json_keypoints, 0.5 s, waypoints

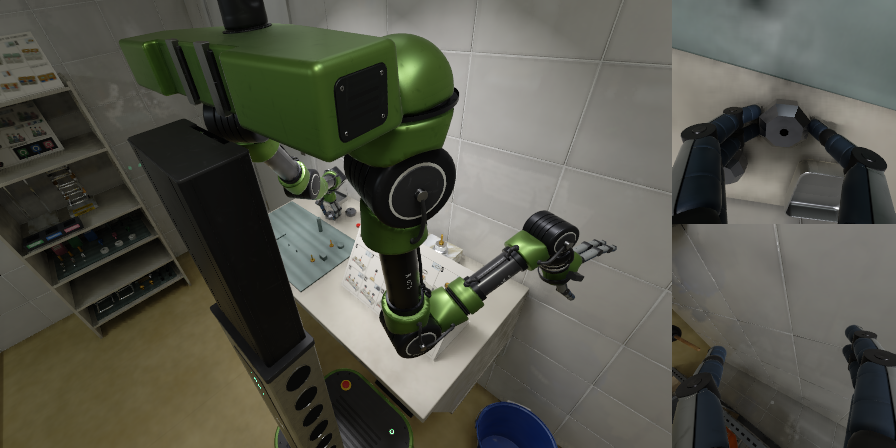R 539 -435 294, 78 -37 -50, 51 -9 86, 126, tips 0 -75 146, 12 74 147, -12 74 147. L 526 547 20, 0 0 -100, -15 99 0, 51, tips 0 35 145, 12 -33 147, -12 -33 147. Base. Camera -224 -471 939, 48 63 -61, 73 -67 -12
{"right": {"points": [445.5, -390.8, 354.7, 501.9, -428.7, 231.8, 576.5, -441.6, 356.8], "thumb": [0.0, -74.9, 145.6], "index": [11.5, 73.7, 146.7], "middle": [-11.5, 73.7, 146.7]}, "left": {"points": [525.6, 547.4, 140.3, 520.6, 582.1, 20.2, 531.1, 512.2, 20.3], "thumb": [0.0, 34.5, 145.3], "index": [11.5, -33.2, 146.9], "middle": [-11.5, -33.4, 146.7]}, "base": [0.0, 0.0, 0.000]}

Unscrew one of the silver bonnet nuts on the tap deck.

{"right": {"points": [445.5, -390.7, 355.1, 501.8, -428.4, 232.1, 576.4, -441.5, 357.0], "thumb": [0.0, -74.8, 145.6], "index": [11.5, 73.6, 146.8], "middle": [-11.5, 73.6, 146.8]}, "left": {"points": [538.1, 492.5, 205.5, 541.0, 534.6, 85.0, 534.2, 447.3, 86.1], "thumb": [0.0, 42.8, 145.3], "index": [11.5, -42.3, 146.9], "middle": [-11.5, -41.8, 146.7]}, "base": [0.2, -0.1, 0.000]}
